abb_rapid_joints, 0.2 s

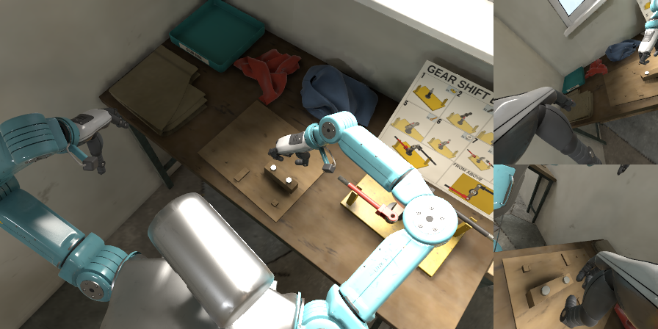R joints 136 37 -114 93 138 -56 -47, 546 -98 917, 0 -1 -100, 3 100 -1, 19, tips 17 22 107, 17 69 108, 6 44 74. L joints 163 62 -76 115 112 -113 58, 377 276 1160, 0 0 -100, -100 0 0, 96, tips 15 12 123, 21 -106 124, 4 -106 125. Torso joints 130. Base. Camera 76 -144 1830, 43 16 -89, 24 -97 -5
T_ROB_R: MoveAbsJ [136.0,36.6,-113.7,93.5,138.1,-55.6,-47.2], vmax, fine, tool0;
T_ROB_R: g_MoveTo 19.2;
T_ROB_R: Set_thumb [16.5,22.5,106.5];
T_ROB_R: Set_index [16.9,69.3,107.7];
T_ROB_R: Set_middle [6.5,44.0,73.8];
T_ROB_L: MoveAbsJ [163.4,61.7,-76.5,114.5,111.8,-112.6,58.4], vmax, fine, tool0;
T_ROB_L: g_MoveTo 96.0;
T_ROB_L: Set_thumb [15.2,12.0,123.1];
T_ROB_L: Set_index [21.2,-105.7,124.2];
T_ROB_L: Set_middle [4.1,-106.2,125.3];
Set_torso [130.0];
Set_base [0.0,0.0,0.0];

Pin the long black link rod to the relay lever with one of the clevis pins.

T_ROB_R: MoveAbsJ [138.3,31.9,-119.2,96.7,133.6,-42.6,-33.2], vmax, fine, tool0;
T_ROB_R: g_MoveTo 10.7;
T_ROB_R: Set_thumb [17.5,31.5,104.5];
T_ROB_R: Set_index [18.9,61.3,104.7];
T_ROB_R: Set_middle [6.5,44.0,73.6];
T_ROB_L: MoveAbsJ [163.8,61.4,-76.3,114.1,111.9,-113.0,58.4], vmax, fine, tool0;
Set_torso [127.8];
Set_base [-0.1,0.0,0.0];
